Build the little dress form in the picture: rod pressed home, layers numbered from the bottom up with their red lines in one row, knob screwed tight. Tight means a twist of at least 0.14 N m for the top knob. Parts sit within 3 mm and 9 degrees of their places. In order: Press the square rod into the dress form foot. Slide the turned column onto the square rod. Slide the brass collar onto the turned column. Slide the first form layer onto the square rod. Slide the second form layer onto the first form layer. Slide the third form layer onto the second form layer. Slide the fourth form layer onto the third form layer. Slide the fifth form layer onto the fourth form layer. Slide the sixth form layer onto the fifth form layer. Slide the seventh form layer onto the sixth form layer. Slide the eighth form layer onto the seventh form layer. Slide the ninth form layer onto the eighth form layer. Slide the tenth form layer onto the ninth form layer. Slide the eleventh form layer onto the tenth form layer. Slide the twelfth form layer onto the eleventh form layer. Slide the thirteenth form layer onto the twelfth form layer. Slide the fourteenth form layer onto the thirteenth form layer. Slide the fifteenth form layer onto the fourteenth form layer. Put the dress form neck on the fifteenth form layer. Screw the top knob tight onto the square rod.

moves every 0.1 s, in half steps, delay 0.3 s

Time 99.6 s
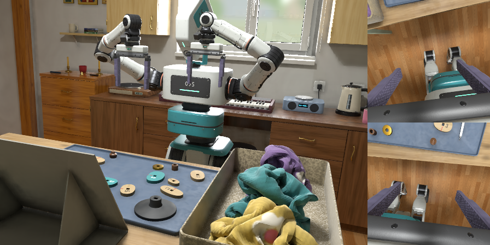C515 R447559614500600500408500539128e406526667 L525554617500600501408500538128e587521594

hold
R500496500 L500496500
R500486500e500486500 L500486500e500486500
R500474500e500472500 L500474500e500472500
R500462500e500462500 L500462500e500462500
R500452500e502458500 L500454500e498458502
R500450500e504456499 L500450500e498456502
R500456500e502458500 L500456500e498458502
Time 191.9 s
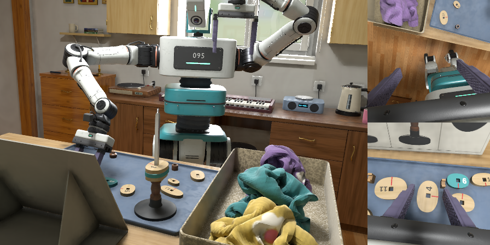C515 R420621498476582448410500543066e397527584 L547517579500600501400500497128e614484584

hold
hold
R500500500500500500477
hold
hold
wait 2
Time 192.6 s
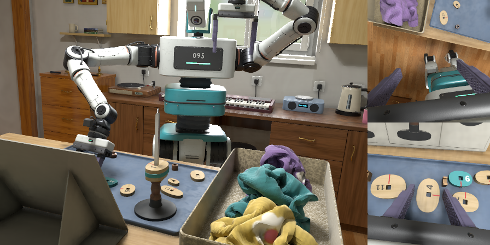C515 R420625498476582448410500543066e398529583 L547517579500600501400500497128e614484584

hold
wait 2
R500494500
R500484500
R502468500
R502456502
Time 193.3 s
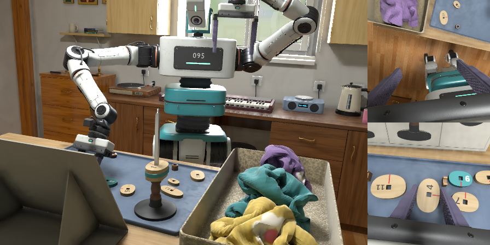C515 R420625498476582448410500543051e398529583 L547517579500600501400500497128e614484584

R504442499
R510432498
R519422493
R530416487500498500500
R543418482
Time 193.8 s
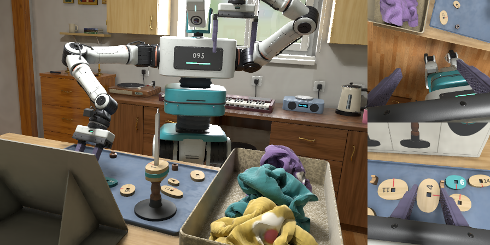C515 R420615498476582448410500543051e395525585 L547517579500600501400500497128e614484584

R551422482e524462477
R554422480500498500500
R554418476500498500500
R554420476
R556420476500498500500
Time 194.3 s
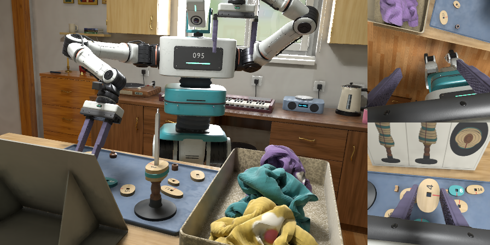C515 R430593495476582448409500542051e398516583 L547517579500600501400500498128e614484584

R558420479
R558420479500498500500
R556420478
R556422476500498500500e551462482
R558428477498496500500
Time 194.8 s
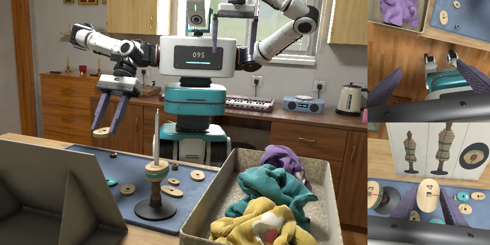C515 R445571488477582448408500540051e408507576 L547517579500600501400500497128e614484584

R563434475
R567444472
R570456468500498502500
R571476471
R567492472
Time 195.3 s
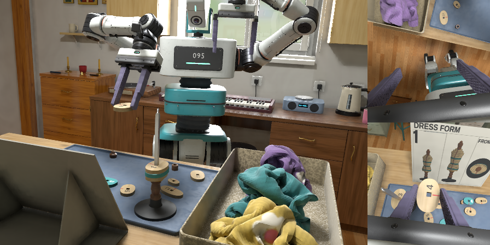C515 R462550482479582447408501538051e423498570 L547517579500600501400500497128e614484584

R556504478
R545510483
R528514490
R513512496
R502508498
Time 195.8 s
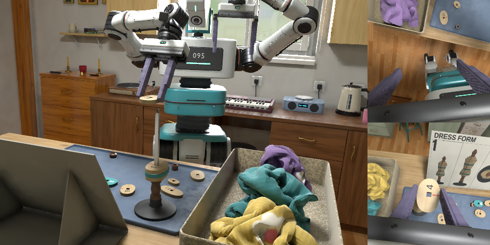C515 R480544475478582447407499538051e443497564 L547517579500600501400500497128e614484584

hold
hold
hold
hold
R500502500
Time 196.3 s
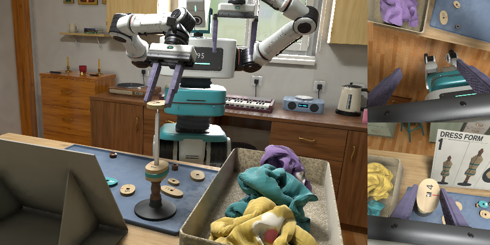C515 R484547473479582447407500537051e446498563 L547517579500600501400500497128e614484584

R500504500
R500508500
R500510500
R500510500
R500510500
R500510500
R500508500
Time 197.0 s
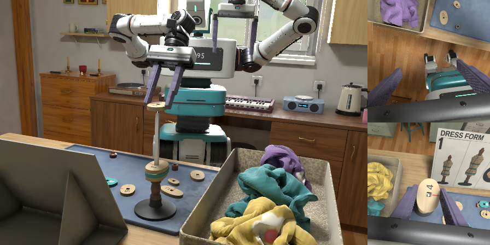C515 R484548473479582447407500537051e446499563 L547517579500600501400500497128e614484584

R500508502
R500508502
R502508500
R502508500
R500510500
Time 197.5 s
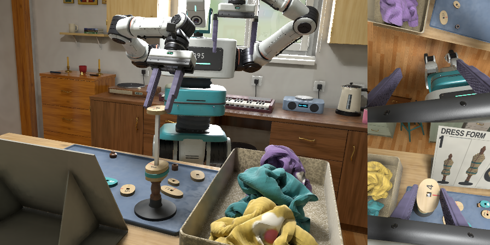C515 R484551473478582447407500537051e446500562 L547517579500600501400500497128e614484584

R498510500
R500508500
R500506500
hold
hold
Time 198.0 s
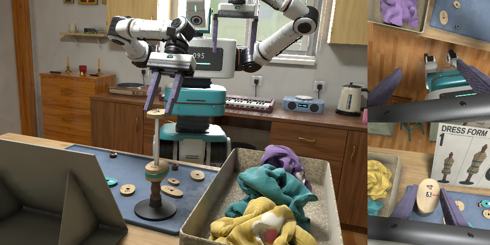C515 R484553473478582447407500537051e445501562 L547517579500600501400500497128e614484584

hold
R500504500
R500508500
R500514500
R502518500
R502526500
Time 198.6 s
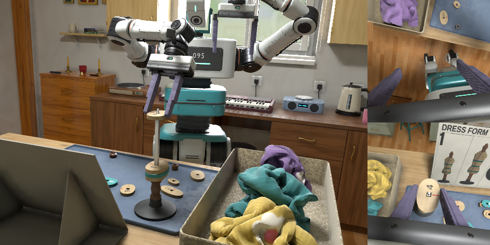C515 R484555473479582447407500537051e445501562 L547517579500600501400500497128e614484584

R502532500
R502538500
R502544502
R500550502
R500554502
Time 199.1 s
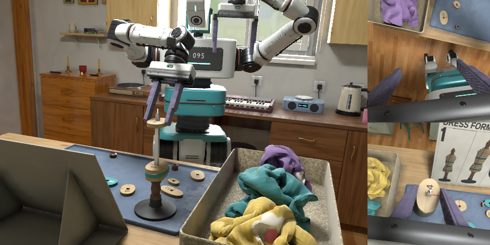C515 R484561473478582447407500537051e444504561 L547517579500600501400500497128e614484584

R500552502
R498550500
R498546500
R498542500
R498538500
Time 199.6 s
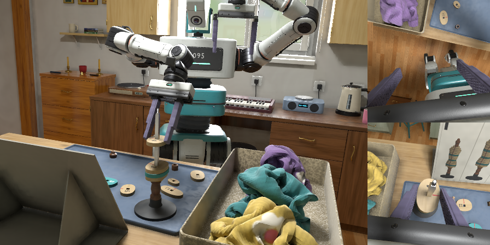C515 R484574474478582447407500537051e444510560 L547517579500600501400500497128e614484584

R498534500
R498528500
R498524500
R500518500
R500510500
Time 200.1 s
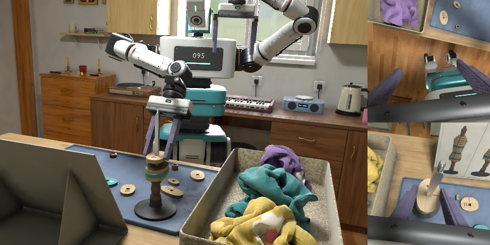C515 R484586473479582447407500537051e444515559 L547517579500600501400500497128e614484584

R500504500
hold
hold
R500504500500500500514
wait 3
R500502500
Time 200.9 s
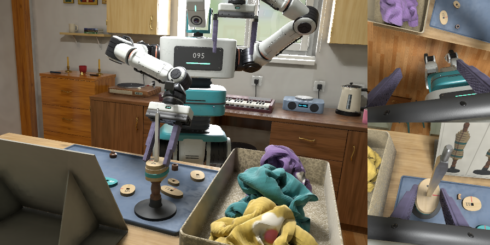C515 R484589473479582447407500537051e444517558 L547517579500600501400500497128e614484584

hold
R502496502
R503496507
R506494515
R510490526
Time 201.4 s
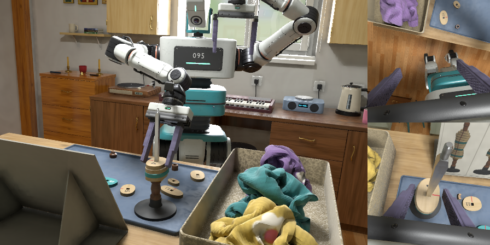C515 R484590473479582447407500537065e444517558 L547517579500600501400500497128e614484584

R515488537
R518486543e493476505
R518486543
R515490537
R512492526
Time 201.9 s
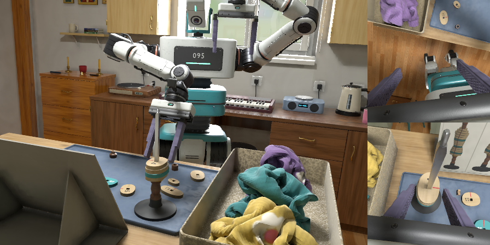C515 R486588479479582446407500537065e442515559 L547517579500600501400500497128e614484584

R507494517
R504498511
hold
hold
hold
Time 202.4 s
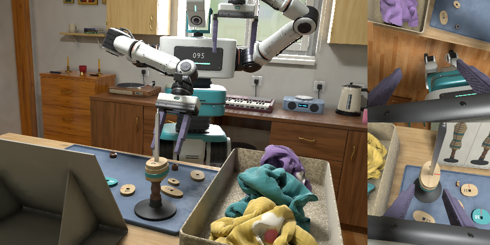C515 R490585488479582446407500537065e441510560 L547517579500600501400500497128e614484584

R495500505
R488502512500498500500
R475506518500496500500
R466508525502494500500
R454512533502492500500
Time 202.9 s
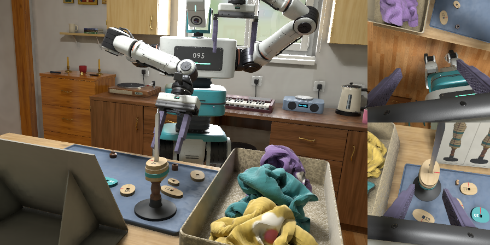C515 R489585489479582447407500537065e441510560 L547517579500600501400500497128e614484584

R447520538500488500500
R440540535500480500500
R435558524500474500500
R444572511502468500500
R453580501502468500500
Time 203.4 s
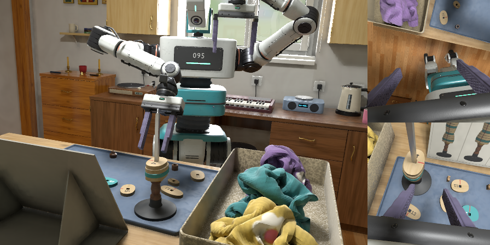C515 R478589498484582445404500528065e427510564 L547517579500600501400500497128e614484584

R459580502500474500500
R465574507500482500500
R472566510500490500500
R481556507e493524505
R489548506 Le500500500
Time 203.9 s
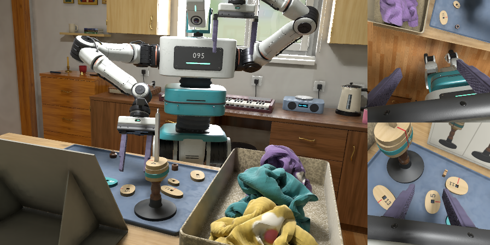C515 R464609500499582443400500502065e408519573 L547517579500600501400500497128e614484584

R495536503
R500526500
R500524500
hold
hold
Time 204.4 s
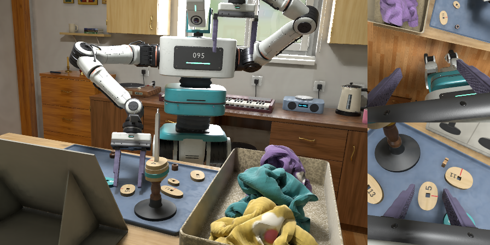C515 R460623501500582443400500499065e407525574 L547517579500600501400500497128e614484584

R500500500500500500473
hold
R500500500
hold
hold
hold
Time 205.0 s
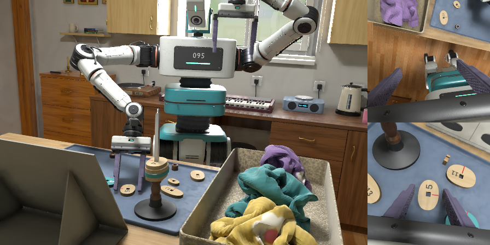C515 R460625501500582443400500499057e408527573 L547517579500600501400500497128e614484584

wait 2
R498494500
R498484500
R500472500
R502458500
R502444500
R501432496500502500500
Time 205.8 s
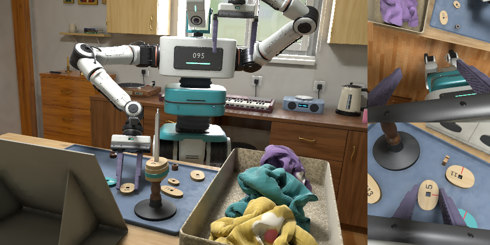C515 R460623501500582443400500499046e407526574 L547517579500600501400500497128e614484584

R505424495500504500500
R509418493500508500500
R512412488500512500500
R513408482500514500500
R514406478502516500500
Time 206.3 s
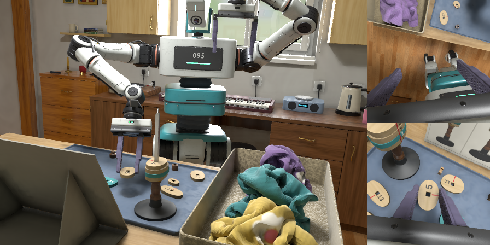C515 R460607501500582443400500501046e405518576 L547517579500600501400500497128e614484584

R513404480502516500500
R515402480500516500500
R515404480498516500500
R515404480500516502500e537452494
R517404480500516500500
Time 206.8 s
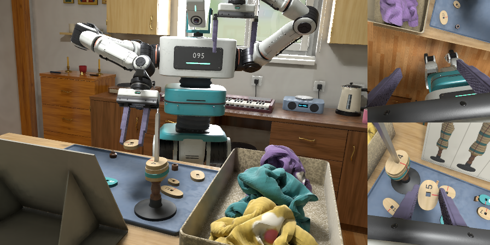C515 R464581496492582444401500514046e409506575 L547517579500600501400500497128e614484584

R522408477500514500500
R525418471500514500500
R532432463500512500500
R540450454498510502500
R545474448498508502500
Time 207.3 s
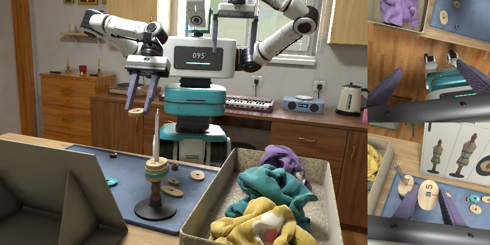C515 R469555491484582446404500528046e420495573 L547517579500600501400500497128e614484584

R545496448
R537508457498502500500
R528512466
R517514480
R509512491
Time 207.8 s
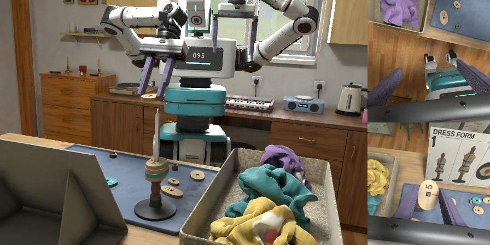C515 R479544479479583448407500537046e440493566 L547517579500600501400500497128e614484584

R503508496
hold
hold
hold
hold
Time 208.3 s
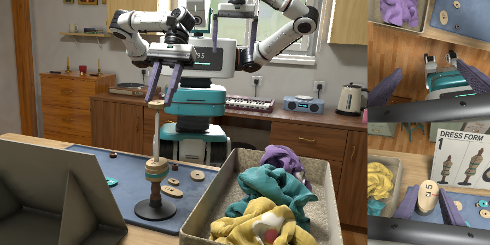C515 R484547474479582447407500537046e447495564 L547517579500600501400500497128e614484584

R498502502
R498506502
R498508500
R498510500
R498510500
R500508500
R500508500
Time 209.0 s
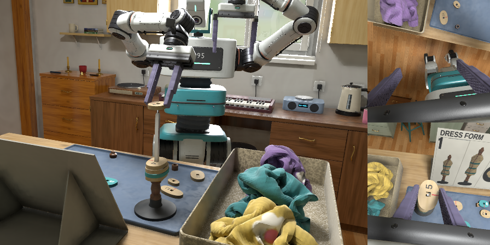C515 R484548474479582447407500537046e446496564 L547517579500600501400500497128e614484584

R500508500
R500510500
R500510500
R500508498
R502508498
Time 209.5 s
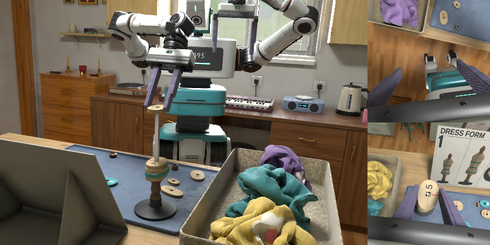C515 R483550474479582447407500537046e446497563 L547517579500600501400500497128e614484584

R502510500
R500510502
R498508502
R500506502
hold
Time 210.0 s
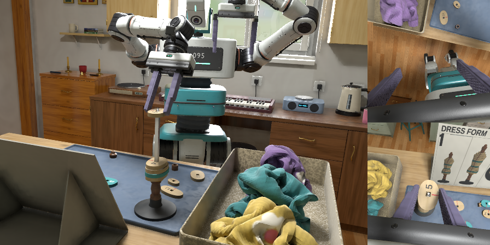C515 R484553474479582447407500537046e445498563 L547517579500600501400500497128e614484584

hold
hold
R500504500
R498508500
R498516502
R498522502
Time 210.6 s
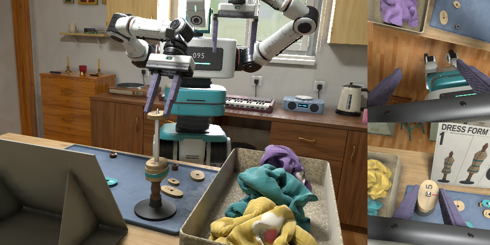C515 R484554474479582447407500537046e445498563 L547517579500600501400500497128e614484584

R498530502
R498538502
R498546502
R498550500
R498554500500500500500
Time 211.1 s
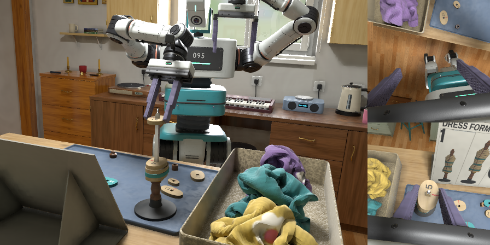C515 R484559474479582447407501537046e444500562 L547517579500600501400500497128e614484584

R498552500
R500552500e507516495
R500550500
R500546500
R500540500
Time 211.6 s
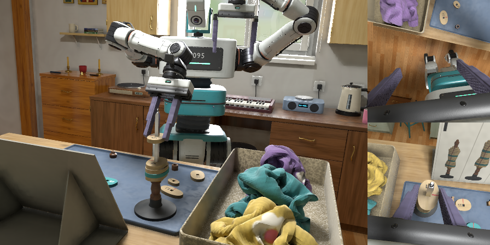C515 R483572474479582447407500537046e444506560 L547517579500600501400500497128e614484584

R500530500
R500524500
R500518500
R500512502
R500506502
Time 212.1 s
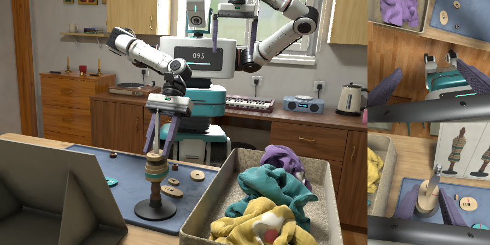C515 R483584474479582447407500537046e445510559 L547517579500600501400500497128e614484584

hold
hold
R500502500500500500518
hold
hold
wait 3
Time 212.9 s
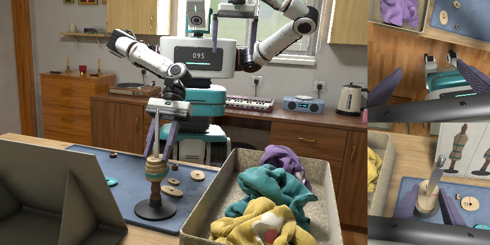C515 R484586474479582447407500537046e445512559 L547517579500600501400500497128e614484584

R502498502
R503496509
R506494515
R510492526
R515488535
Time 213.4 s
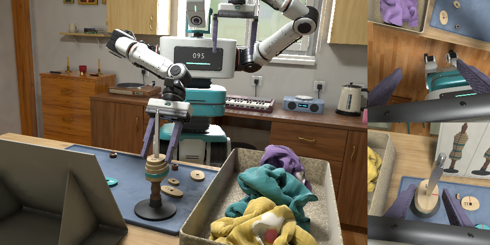C515 R484587474479582447407500537064e445512559 L547517579500600501400500497128e614484584

R516484539
R516484541
R514486539
R511490530
R507494519
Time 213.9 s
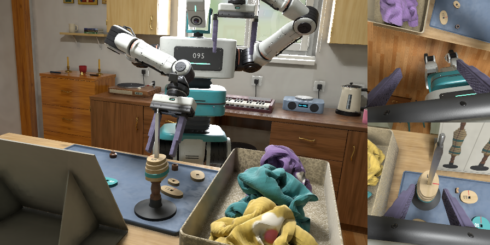C515 R487584482479582447407500537064e443508560 L547517579500600501400500497128e614484584

R504496511
hold
hold
hold
R495502503500502500500
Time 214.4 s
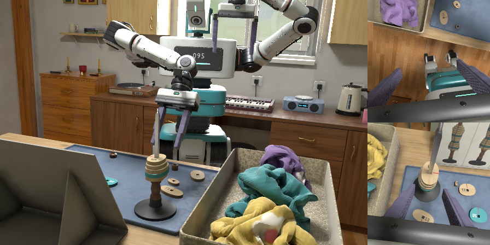C515 R489581489479582447407500537064e442505561 L547517579500600501400500497128e614484584

R489504508500506500500
R478504513500512500500
R467504519500516500497
R455506527500520500507
R444506534502524500500
R436508536502530500500
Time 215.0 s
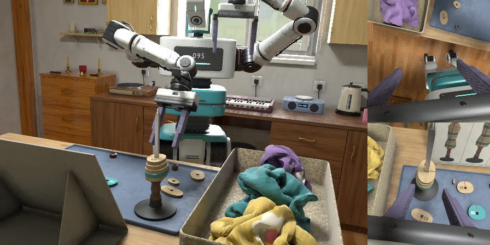C515 R487582491476582448409500542064e441504561 L547517579500600501400500497128e614484584

R429512540500534500490
R427514537500536500496
R428516533502536500500
R431518530502536502500
R429520525500536502500e483504505
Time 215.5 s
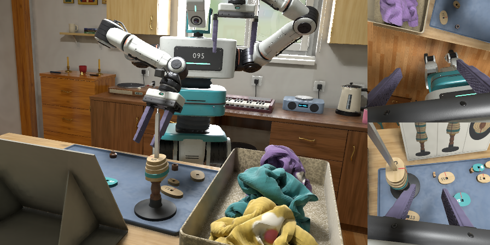C515 R471584500465582455422501563061e433504564 L547517579500600501400500497128e614484584

R429520525500538500500
R430518523500536500495
R428520519502536500500
R428520517502536500500
R428522517500536500506
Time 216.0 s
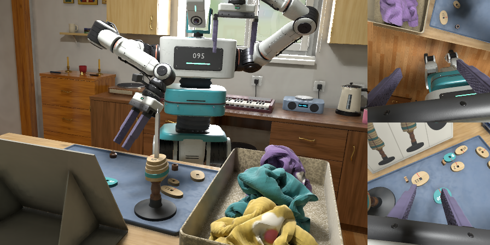C515 R452589508451582470448501586057e426505566 L547517579500600501400500497128e614484584

R430522517500536500500
R430522517500536502500
R429522515500536502493
R431522515500534500500
R431520515500534500500
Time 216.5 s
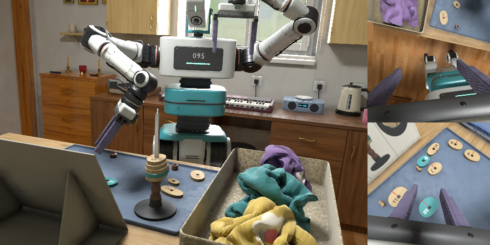C515 R432595513444582489481500598052e419510568 L547517579500600501400500497128e614484584

R431520515500536500500
R433520516500534500500
R439520515500530500500
R444516511500526502500
R456514509500522502500
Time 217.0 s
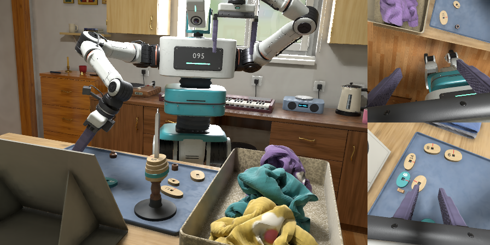C515 R413601517444582509515500599045e414515570 L547517579500600501400500497128e614484584

R467510507500518500500
R477506505500512500500
R485504504498506500500
R493502503
hold
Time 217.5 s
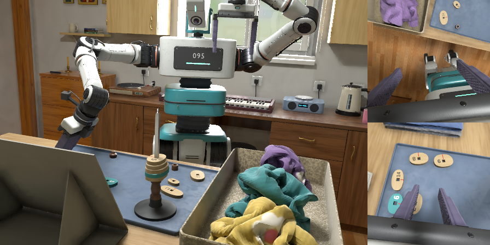C515 R399605521447582523539499592045e412520570 L547517579500600501400500497128e614484584

hold
B501500500
B510500503
B525500509
B539500514
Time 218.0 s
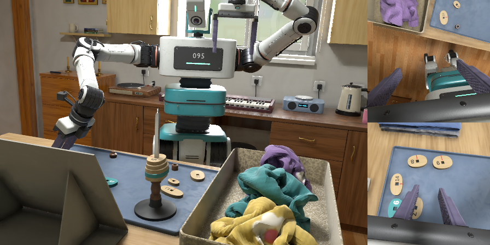C515 R397606521448582523541500591045e411521571 L547517579500600501400500497128e614484584

B544501516
B539501514
R500498502 B526500509
hold
hold
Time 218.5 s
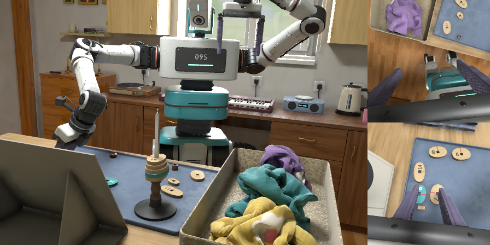C515 R403606499447582521537500593045e414521553 L551517563500600501400500493128e616484573

hold
hold
hold
hold
hold
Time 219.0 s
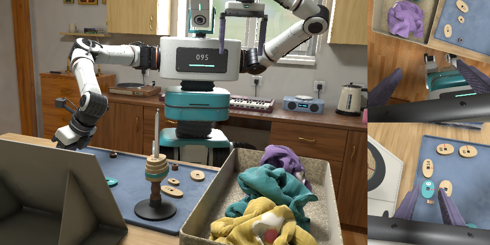C515 R405605494447582520536500593045e416521544 L552517560500600501400500492128e618484568

hold
hold
R498504500
R496508501
R493516503
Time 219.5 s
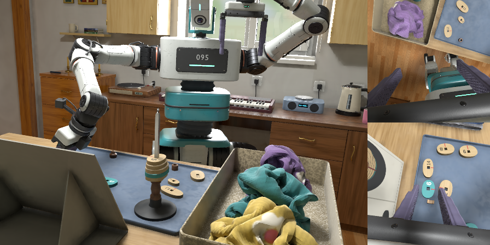C515 R405606494447582520536500593045e416521545 L552517560500600501400500492128e618484569

R493522505
R491530505
R490534502
R487536506
R487536506e491530505
